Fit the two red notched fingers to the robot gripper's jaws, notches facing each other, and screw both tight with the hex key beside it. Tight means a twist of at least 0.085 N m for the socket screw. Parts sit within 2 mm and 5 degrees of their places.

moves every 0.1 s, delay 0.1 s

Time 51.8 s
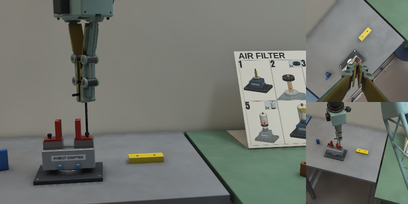C512 R462539451500600501562500421004e539384397

R500501500500541500500
R499501500499540500500
R499501500500540500500
R500501500500540500500
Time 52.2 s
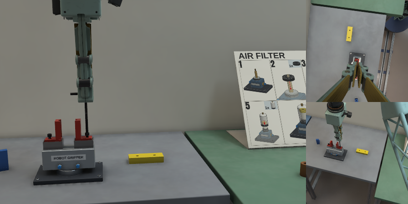C512 R462539451501600501505501400004e539384396

R500501500500540500500
R500500501500540500500
R500500501500539500500
R500500501500539500500
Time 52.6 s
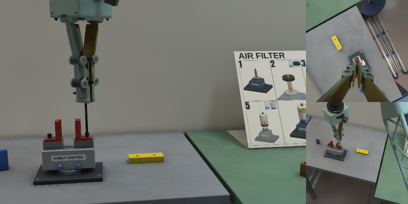C512 R462539452501600500447501415004e539384397

R500500501500539500500
R500500501500540500500
R500500500501540500500
R501500500501540500500
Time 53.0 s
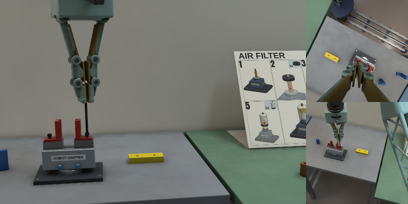C512 R462539452501600499408501461004e538385397

R500501500501539500500
R500501500500539500500
R500501500500540500500
R500501500500540500500
